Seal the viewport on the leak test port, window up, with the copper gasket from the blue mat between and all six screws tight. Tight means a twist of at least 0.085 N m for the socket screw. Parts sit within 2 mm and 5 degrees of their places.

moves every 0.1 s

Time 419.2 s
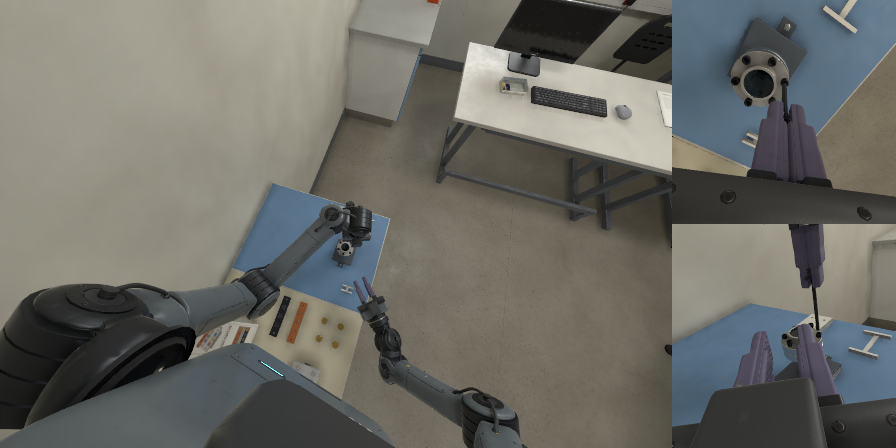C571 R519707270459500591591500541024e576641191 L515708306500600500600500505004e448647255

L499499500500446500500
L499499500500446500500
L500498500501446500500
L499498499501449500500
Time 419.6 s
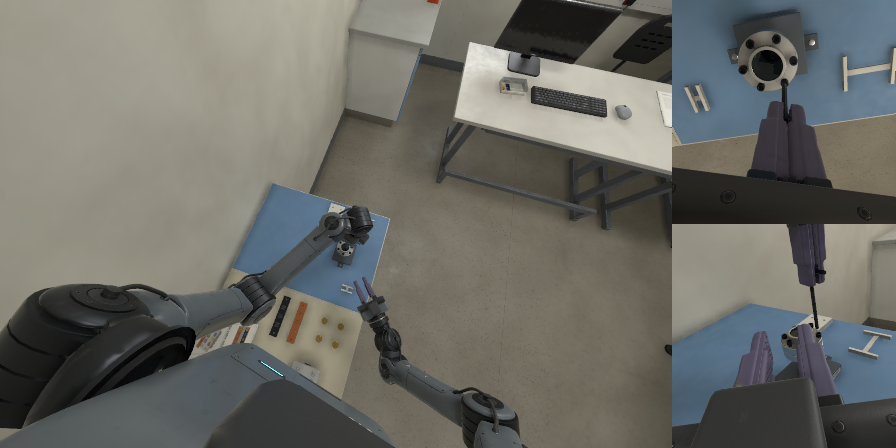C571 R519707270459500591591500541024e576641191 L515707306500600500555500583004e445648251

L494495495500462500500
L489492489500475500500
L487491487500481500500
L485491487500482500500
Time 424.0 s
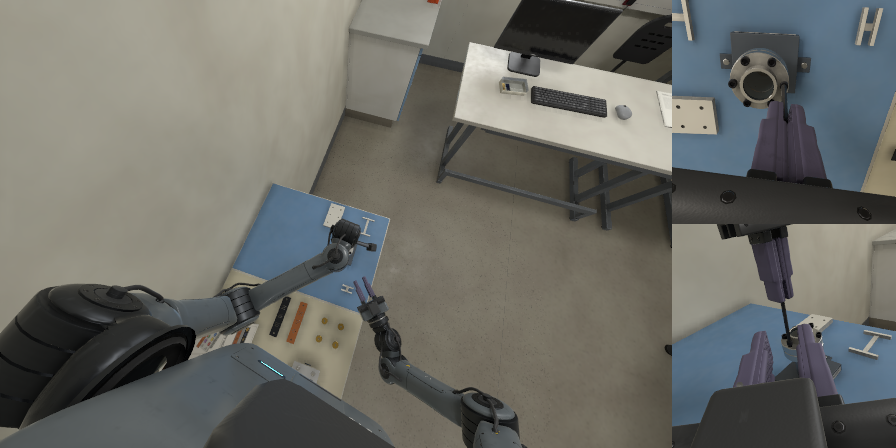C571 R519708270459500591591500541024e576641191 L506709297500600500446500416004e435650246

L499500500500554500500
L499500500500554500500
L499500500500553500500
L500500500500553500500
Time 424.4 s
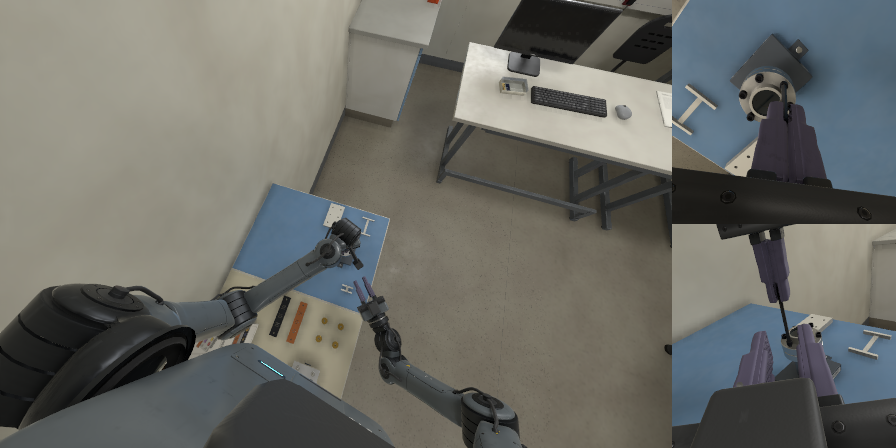C571 R519708270459500591591500541024e576641191 L506709297500600500402500482004e434650243

L500500500500553500500
L500500500501554500500
L500500500500554500500
L499500500500553500500
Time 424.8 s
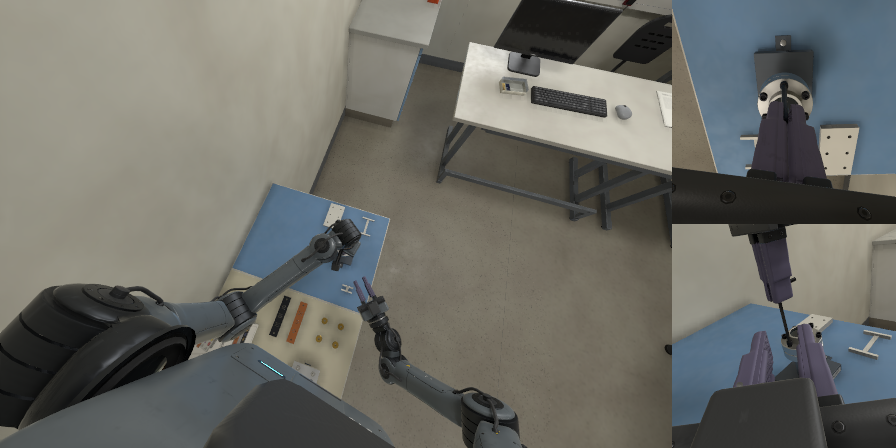C571 R519708270459500591591500541024e576641191 L506709297500600500420500560004e434650242

L500501500500553500500
L500501500500553500500
L500500500500553501500
L500500500500553500500
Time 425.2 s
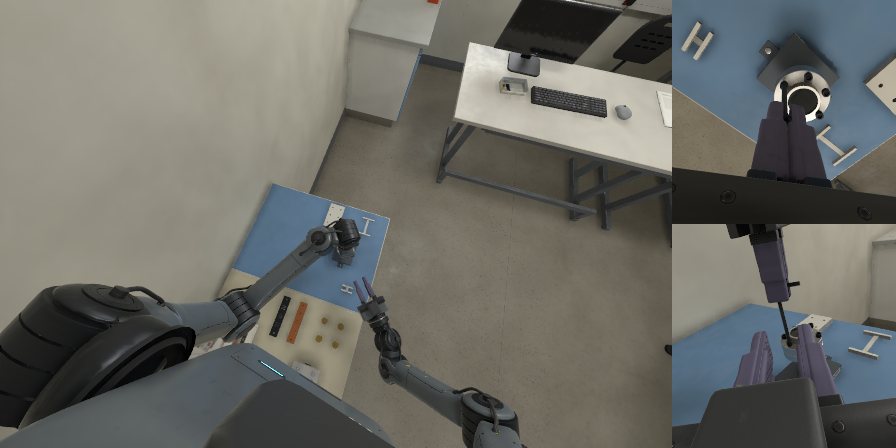C571 R519708270459500591591500541024e576641191 L506709297500600500479500598004e436650243

L499501501500554500500
L500500501500553500500
L500500500500553500500e511498509
L500500500500554500500
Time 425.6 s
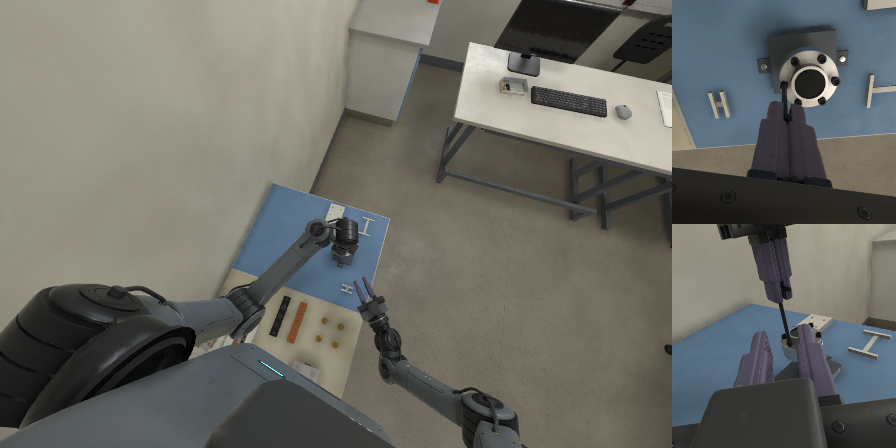C571 R519708270459500591591500541024e576641191 L506709297500600500565500576004e439650245

L500501501500554500500
L500500501500553501500e506499507
L500500500500548501500
L499497500
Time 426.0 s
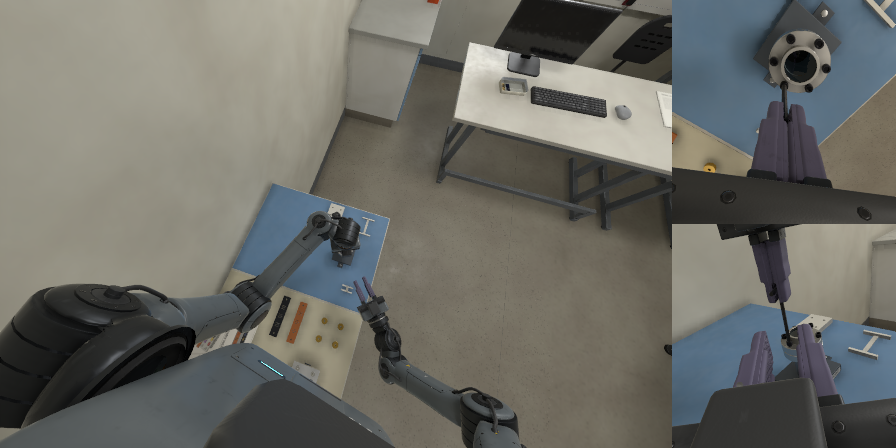C571 R519708270459500591591500541024e576641191 L506709297500600500600500506004e443649249

L499493500500497500500
L499495500501471500500
L500498500501454500500
L500500500500448500500
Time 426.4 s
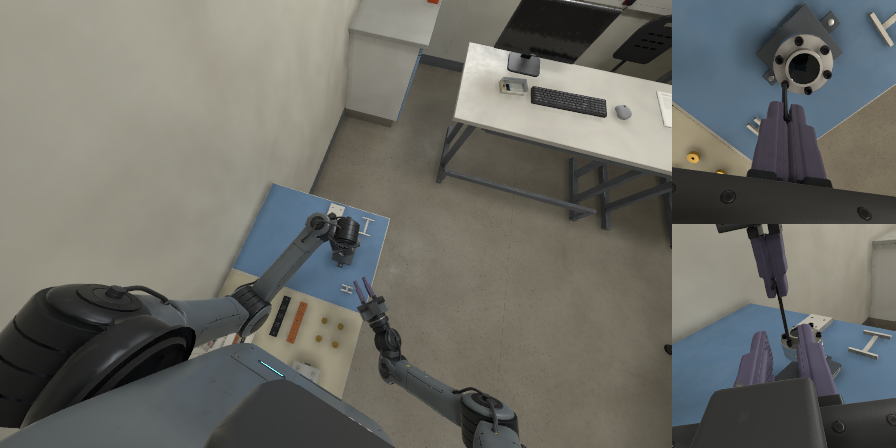C571 R519708270459500591591500541024e576641191 L505708297500600500595500530004e442649245

L500500499500448499500
L500500500501448500500
L499500500500448500500
L501499500500448500500
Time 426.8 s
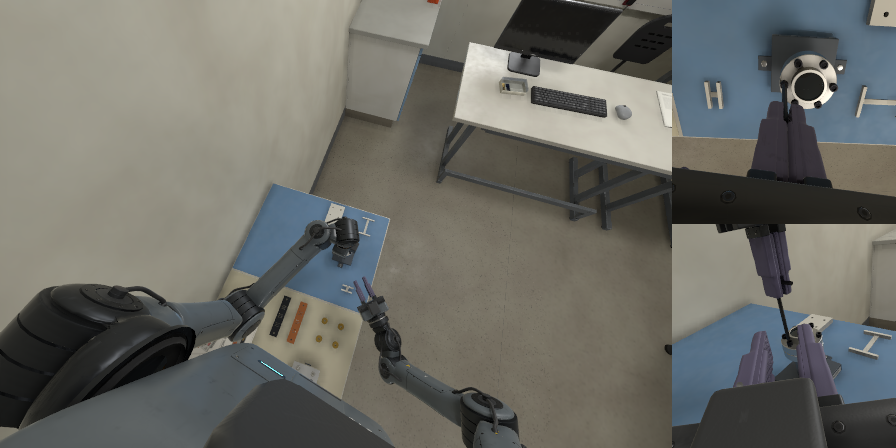C571 R519708270459500591591500541024e576641191 L505708297500600500535500594004e438650243

L500500499500447500500
L500500499501448500500
L500500499501448500500
L501500500500448500500
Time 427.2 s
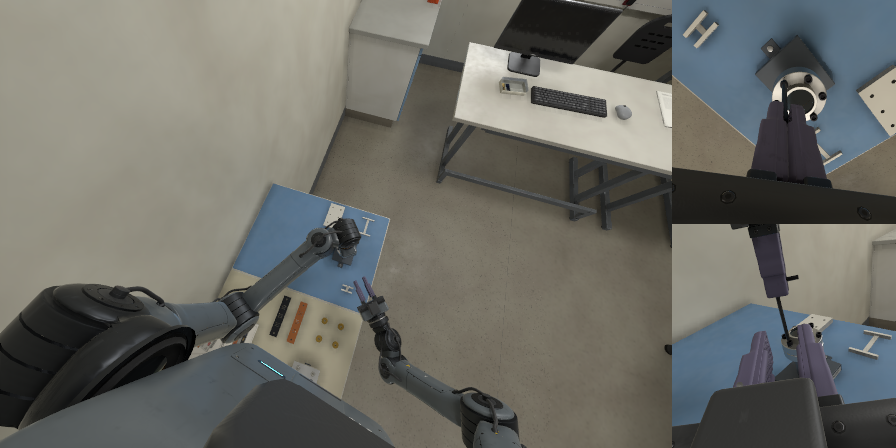C571 R519708270459500591591500541024e576641191 L506708297500600500457500590004e435650242

L501500501500448500500
L501500500500447500500
L500500500501448500500
L500500500501448500500
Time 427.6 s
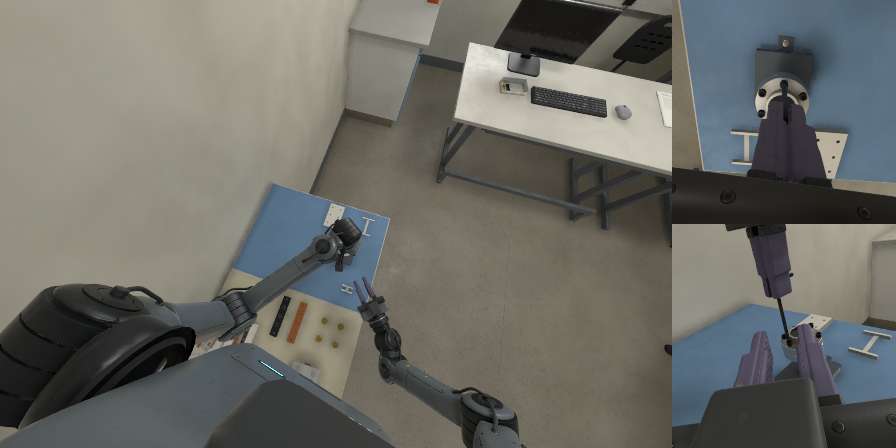C571 R519708270459500591591500541024e576641191 L506708297500600500405500531004e433650243

L500499501500448500500
L501500500500448500500
L501500500500448500500
L500500500500447500500
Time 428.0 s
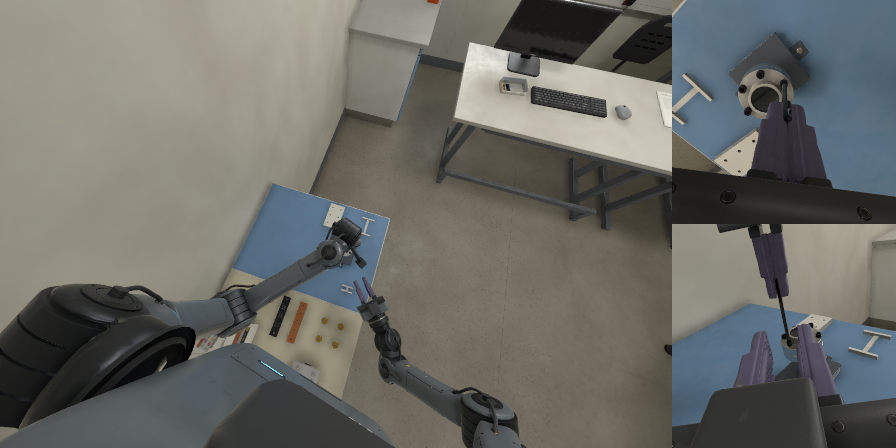C571 R519708270459500591591500541024e576641191 L506708297500600500412500453004e434650245

L500500500500448500500
L500500500500448500500
L500500500500448500500
L500500500500448501500
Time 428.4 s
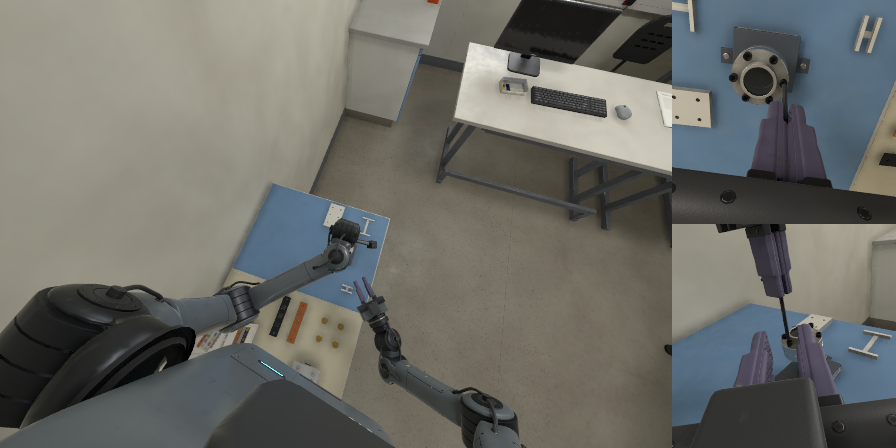C571 R519708270459500591591500541024e576641191 L506708297500600500472500404004e436650247

L500500501500448501500
L500500501500448500500
L500500500500451500500
L500501499500470501500
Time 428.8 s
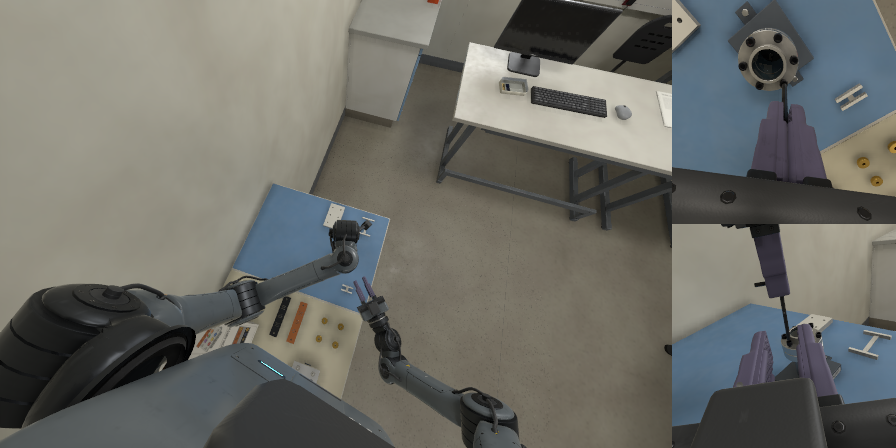C571 R519708270459500591591500541024e576641191 L506708298501600500541500409004e439649251

L500503500500490501500
L500505500
L500505500
L500503500
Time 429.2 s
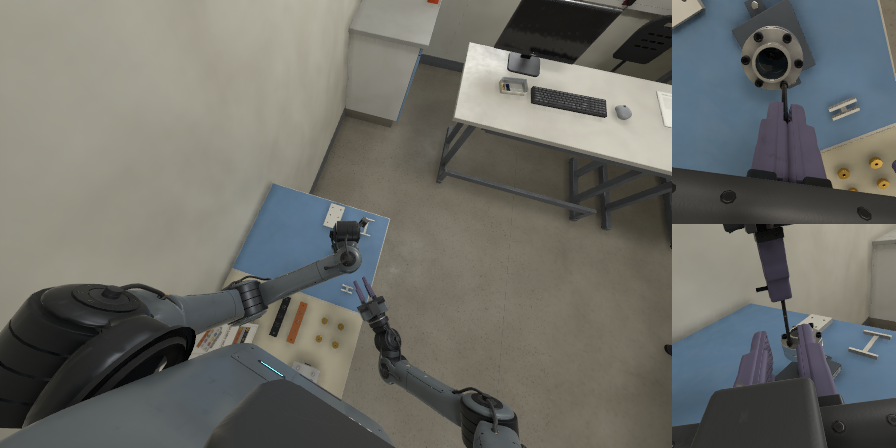C571 R519708270459500591591500541024e576641191 L506709298500600500556500417004e441649250

hold
hold
L500500500500523500500
L500500500500546500500
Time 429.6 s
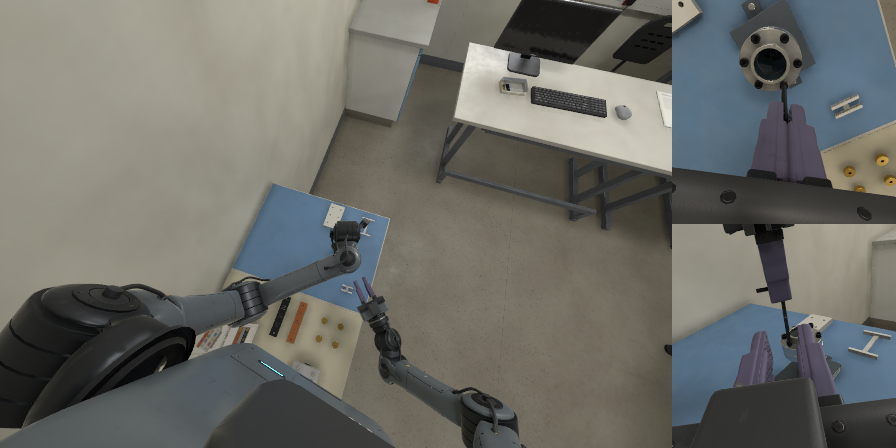C571 R519708270459500591591500541024e576641191 L506709298499600500544500410004e440649250

L500500500500553499500
L500500500500554500500
L500500499500554500500
L500500500500553500500
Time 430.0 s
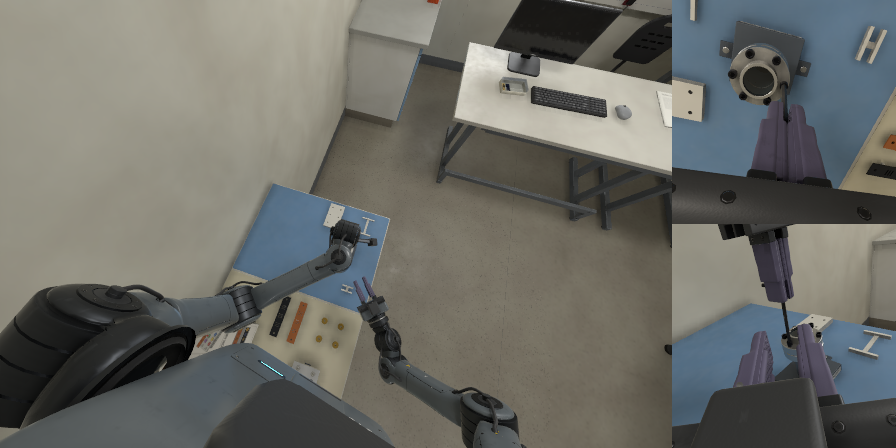C571 R519708270459500591591500541024e576641191 L506709297500600500464500407004e436650246

L500500500500553500500
L500500500500553500500
L499500499500553500500
L499500500500554500500
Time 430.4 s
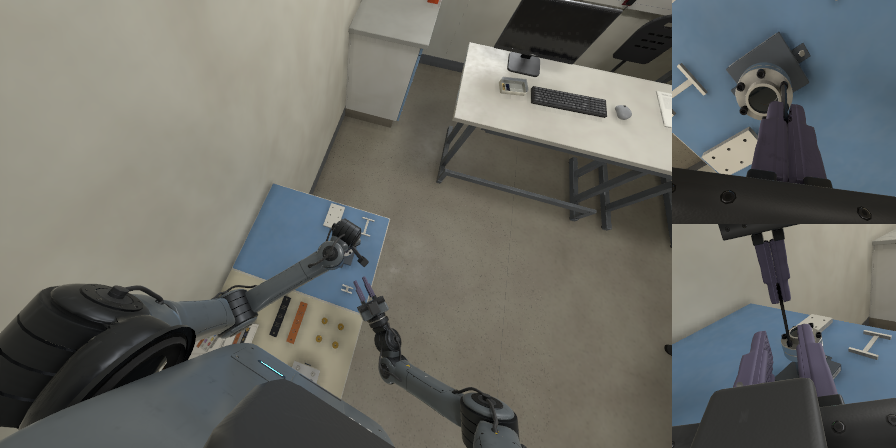C571 R519708270459500591591500541024e576641191 L506709297500600500407500462004e434650244

L499500500500554500500
L500500500500553500500
L500500500500553500500
L500500500500553500500
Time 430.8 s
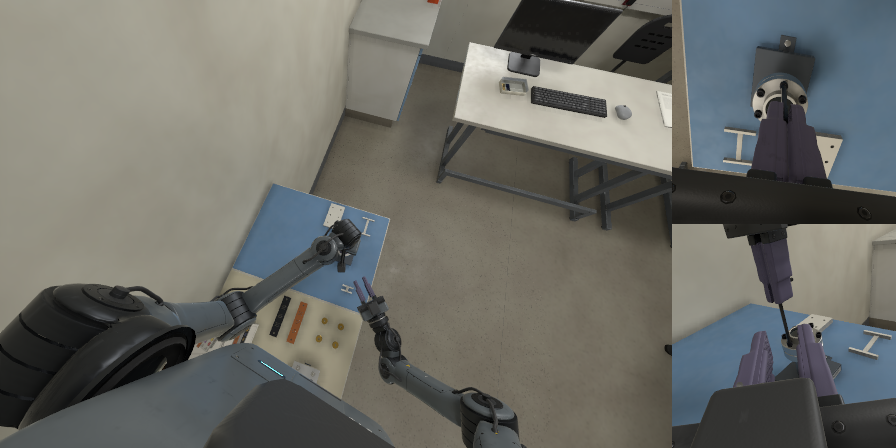C571 R519708270459500591591500541024e576641191 L506710297500600500409500543004e434650243

L500500500500553500500
L499500500500553500500
L499500500500553500500
L500501500500554501500
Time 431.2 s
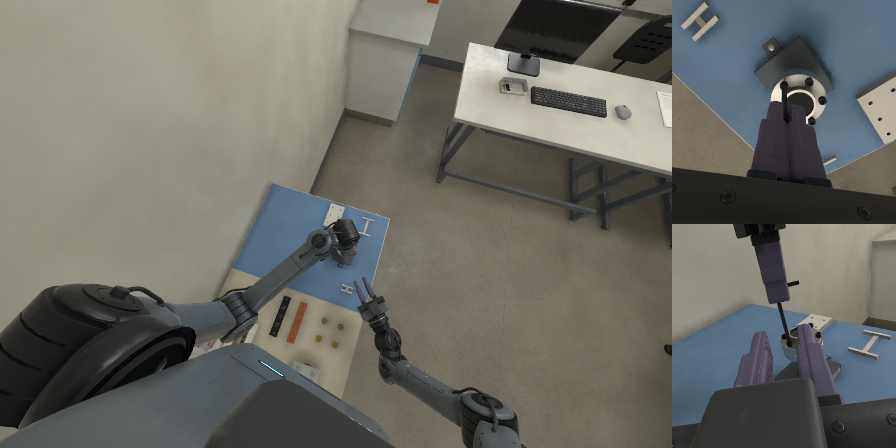C571 R519708270459500591591500541024e576641191 L506710297501600500459500591004e435650242

L500500500500554501500
L499500501500553500500
L499500501500553500500
L500500501500553501500e511499509
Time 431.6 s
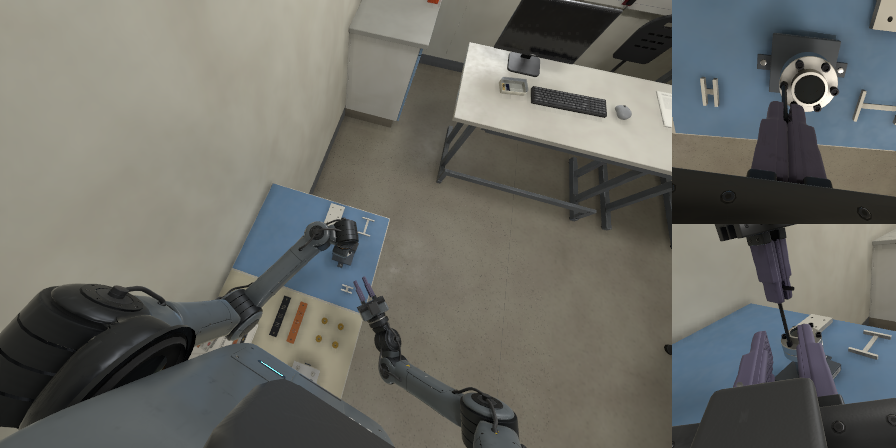C571 R519708270459500591591500541024e576641191 L506710297501600500549500587004e437650244

L500501501500553501500
L500501501500554500500
L499500500500554500500
L500500500500548500500e504499505
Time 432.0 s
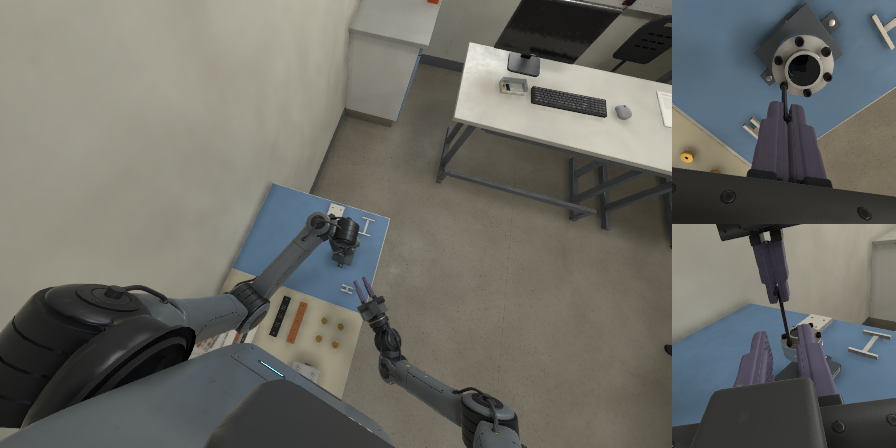C571 R519708270459500591591500541024e576641191 L506709297500600500597500523004e442649248

L500497500
L499493500500497501500
L499494500500472500500
L500498499500455500500
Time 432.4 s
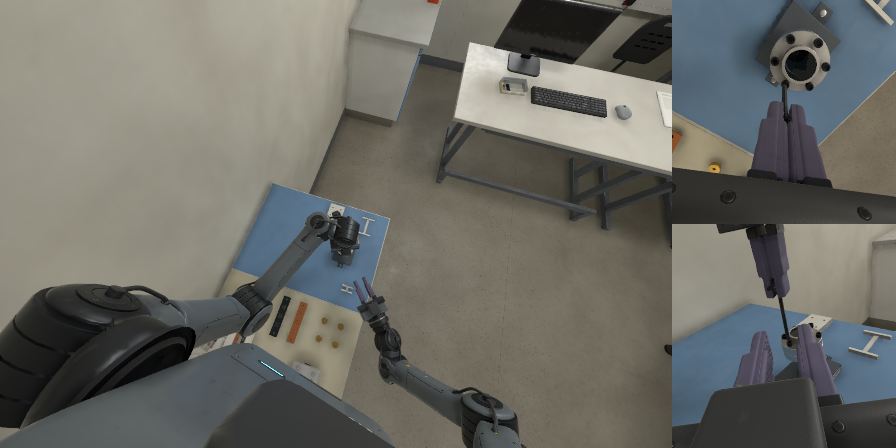C571 R519708270459500591591500541024e576641191 L506708298500600500598500521004e443649245

L500500500501448500500
L500500500501447500500
L500500500500448500500
L500500499500448500500
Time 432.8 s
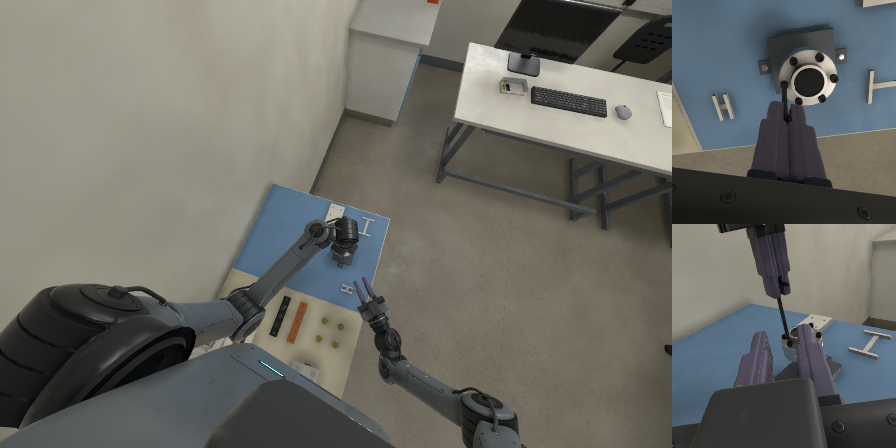C571 R519708270459500591591500541024e576641191 L505708297500600500553500585004e439650243

L500500499501448500500
L500500499501448500500
L500500499500448500500
L500500500500448500500
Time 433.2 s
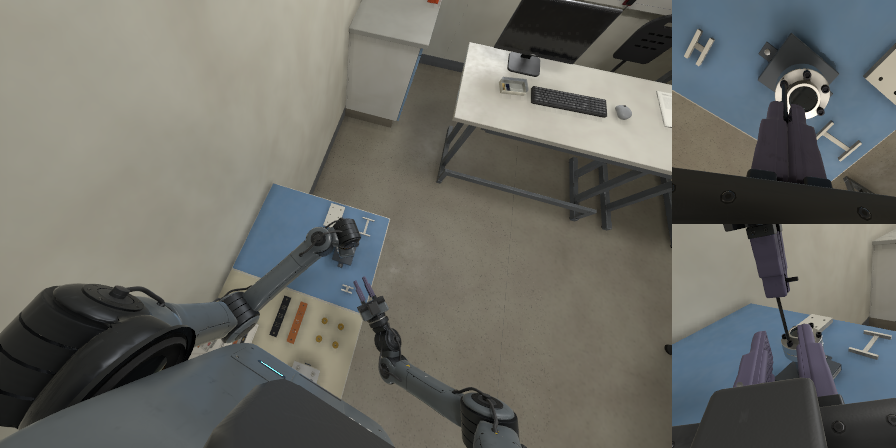C571 R519708270459500591591500541024e576641191 L506708297500600500476500597004e435650242

L500500500500448500500
L501500500500448500500
L501500500501447500500
L501500500501448500500
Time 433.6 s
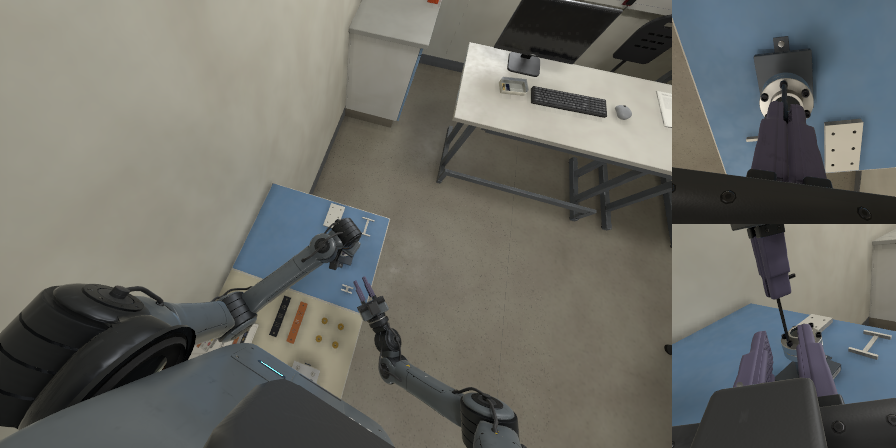C571 R519708270459500591591500541024e576641191 L506708297500600500413500550004e433650243

L500500500500448500500
L501500500500448500500
L501500500500448500500
L500500500500448500500
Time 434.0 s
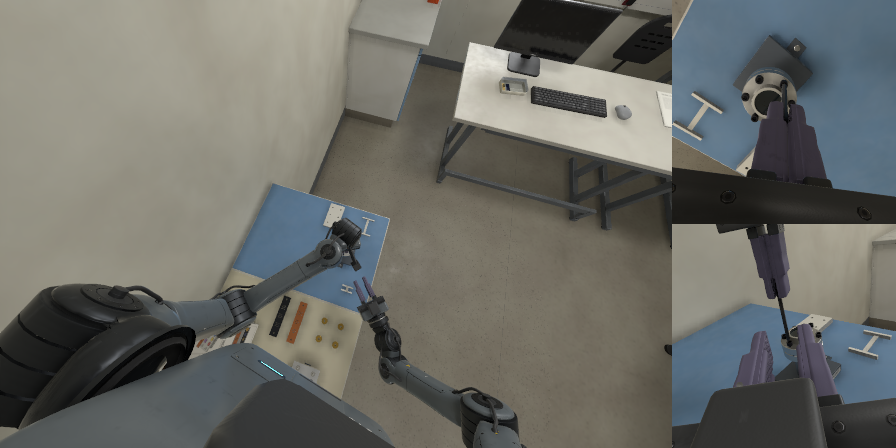C571 R519708270459500591591500541024e576641191 L506708297500600500404500472004e434650244

L500500501500448500500
L501500501501448500500
L501499500500447500500
L500500500500447500500
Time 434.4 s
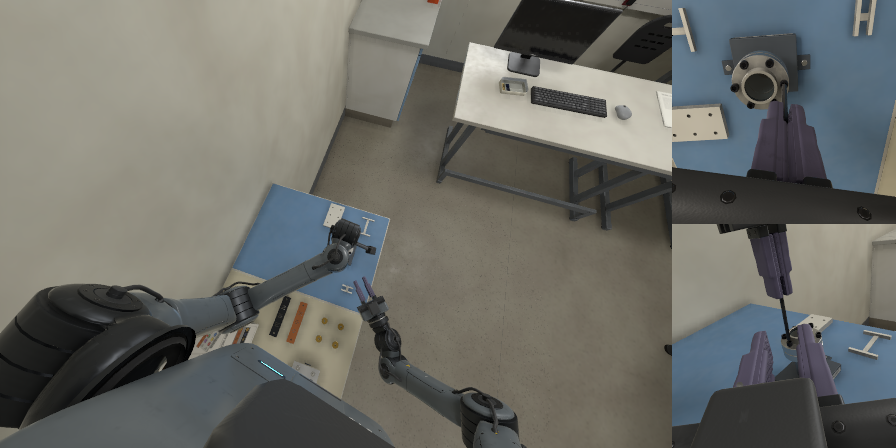C571 R519708270459500591591500541024e576641191 L506708297500600500445500416004e435650247

L500500501500448501500
L500500501500448501500
L500500501500448500500
L500500499500452500500
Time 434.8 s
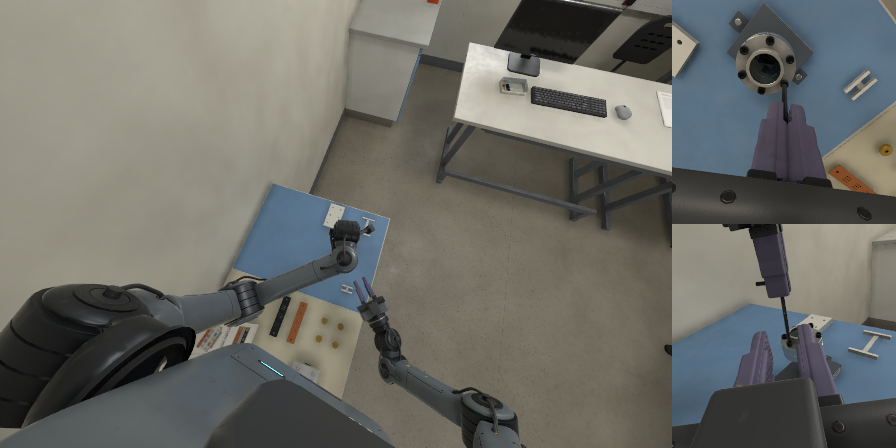C571 R519708270459500591591500541024e576641191 L506708298500600500532500405004e439649250

L500501500500470500500
L500503501
L499505500
L500505499
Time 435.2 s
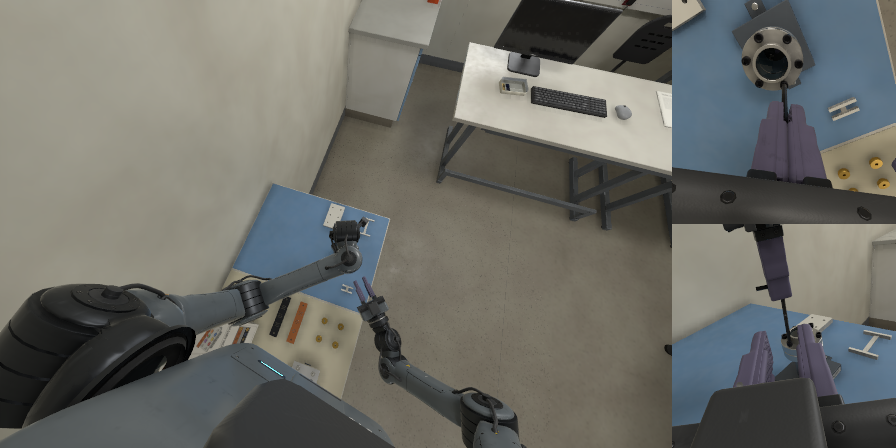C571 R519708270459500591591500541024e576641191 L506709298500600500556500417004e442649250

L500503500500500500500
hold
hold
L500500500500523500500
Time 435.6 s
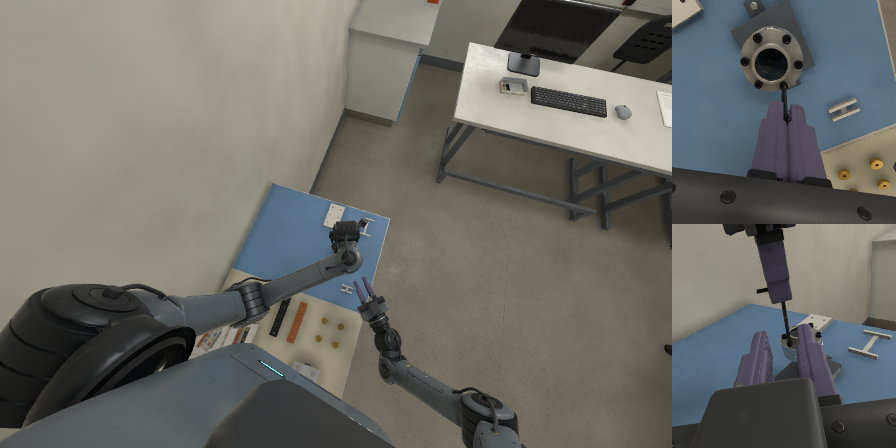C571 R519708270459500591591500541024e576641191 L506710298500600500556500417004e442649249

L500500499500546500500
L500501499500553500500
L500500499500554500500
L500500499500554500500
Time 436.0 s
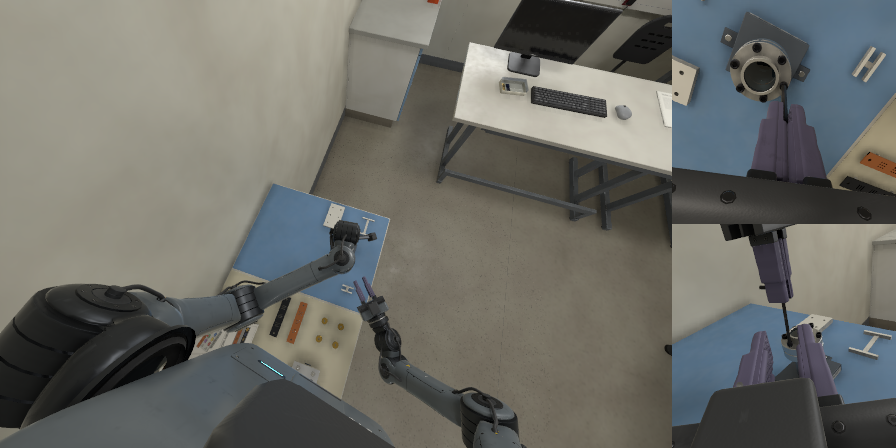C571 R519708270459500591591500541024e576641191 L506710297500600500484500401004e438650247

L500500499500554500500
L500501500500554500500
L500501500500553500500
L499500499500553500500
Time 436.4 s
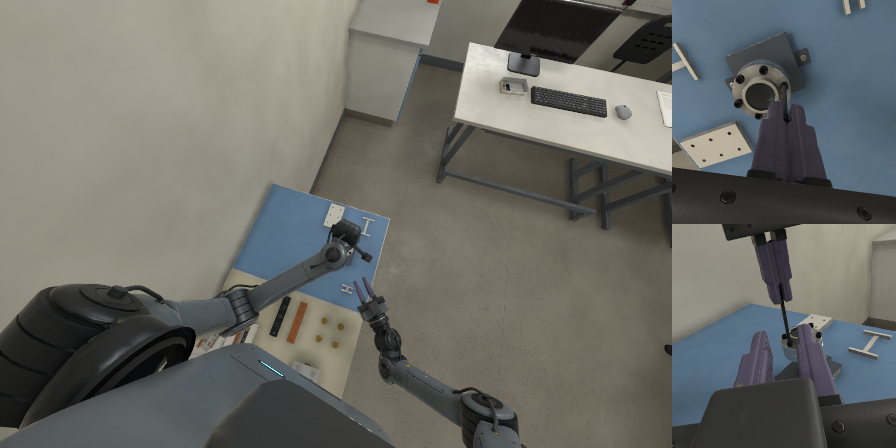C571 R519708270459500591591500541024e576641191 L506710297500600500417500444004e435650245

L499500499500554500500
L499500500500553500500
L499500500500553500500
L499500500500553500500
